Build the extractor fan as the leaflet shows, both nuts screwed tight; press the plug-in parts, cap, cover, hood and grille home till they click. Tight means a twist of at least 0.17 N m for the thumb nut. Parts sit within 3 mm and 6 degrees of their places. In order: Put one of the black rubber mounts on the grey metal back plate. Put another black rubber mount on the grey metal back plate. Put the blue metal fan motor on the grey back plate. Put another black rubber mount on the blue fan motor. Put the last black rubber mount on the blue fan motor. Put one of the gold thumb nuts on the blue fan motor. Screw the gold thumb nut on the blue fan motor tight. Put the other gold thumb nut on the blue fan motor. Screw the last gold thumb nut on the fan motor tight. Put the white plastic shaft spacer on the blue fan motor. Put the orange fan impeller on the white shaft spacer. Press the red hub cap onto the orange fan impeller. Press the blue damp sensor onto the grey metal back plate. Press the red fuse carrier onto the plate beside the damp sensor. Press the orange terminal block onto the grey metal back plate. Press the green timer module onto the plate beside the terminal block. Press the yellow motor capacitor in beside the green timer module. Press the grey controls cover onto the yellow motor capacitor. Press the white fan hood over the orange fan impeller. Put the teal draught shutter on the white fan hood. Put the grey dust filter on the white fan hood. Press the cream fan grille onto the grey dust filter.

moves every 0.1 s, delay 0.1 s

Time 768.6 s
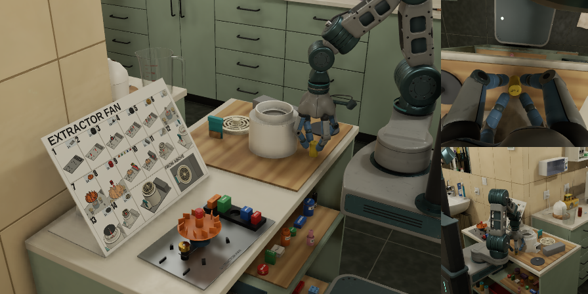C528 R567683602500600500406500467035t500473658i527500658m500527658r472500658e619569597

hold
hold
Rt500505500i494500500m500495500r506500500
hold
Rt500505500i494500500m500495500r506500500
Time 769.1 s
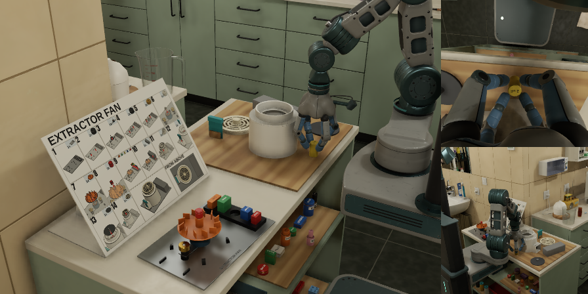C528 R567684602500600500406500467031t500475658i525500658m500525658r475500658e619569597

Rt500506500i494500500m500495500r506500500
Rt500505500i494500500m500495500r506500500
Rt500501499i498500499m500498499r502500499
Rt500505497i491500495m500491495r510500495
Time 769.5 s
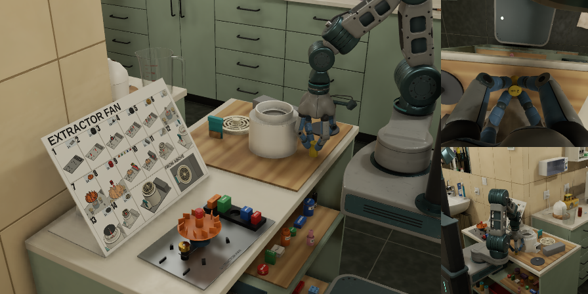C528 R567684603500600500406500467023t500480658i521500659m500522659r479500659e619569597

Rt500511494i483500490m500483491r517500490
Rt500514493i478500488m500478488r522500488
hold
hold
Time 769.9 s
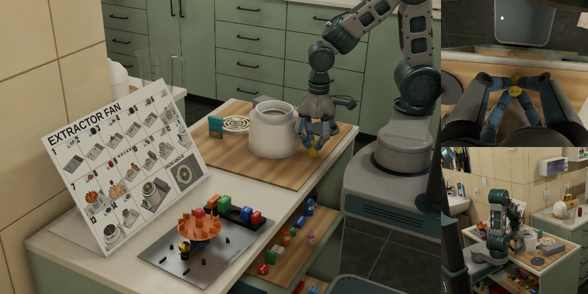C528 R567684602500600500406500467020t500481657i519500657m500520657r480500657e619569597

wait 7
R500497500
R500494500
R500492500501500500500
R500491499
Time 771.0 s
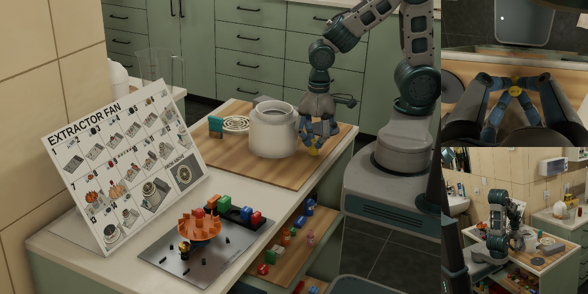C528 R567682603500600500406500467020t500481657i519500657m500520657r480500657e620569597

R499487497
R498481495
R497478494
R496479492
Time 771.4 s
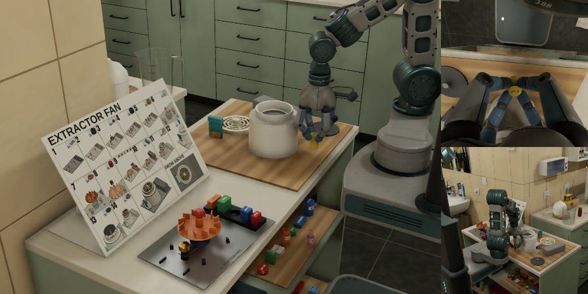C528 R566675601500600501406500467020t500481657i519500657m500520657r480500657e624568597

R488485483500501500500
R481492474
R477495470499502500500
R478496470499503500500
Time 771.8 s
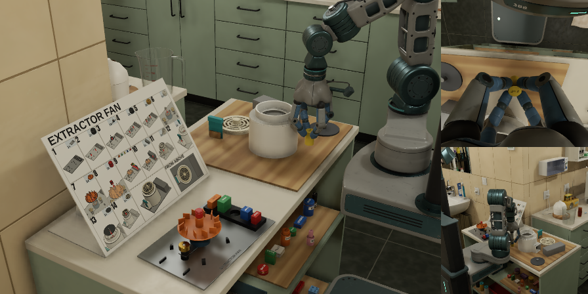C528 R560670593500600501405500468020t500481657i519500657m500520657r480500657e624568597

R478496470
R477496470500502500500
R477496470500502500500
R477497469500502500500
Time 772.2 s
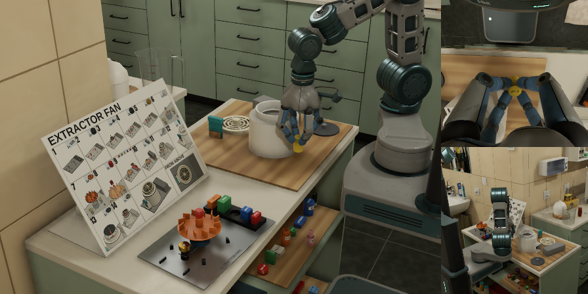C528 R551668580500600501404500472020t500481657i519500657m500520657r480500657e614569596

R474499467499503500500
R470501466499503500500e468508486
R469502466500502501500
R470502466500502501500
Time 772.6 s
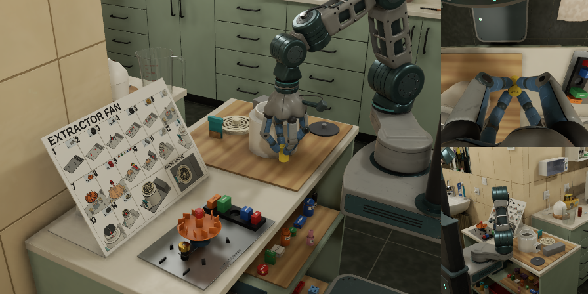C528 R539668566501600500403501476020t500481657i519500657m500520657r480500657e600571592

R468502466499503501500
R468502466499503500500
R470501466500503501500
R470501465500502501500
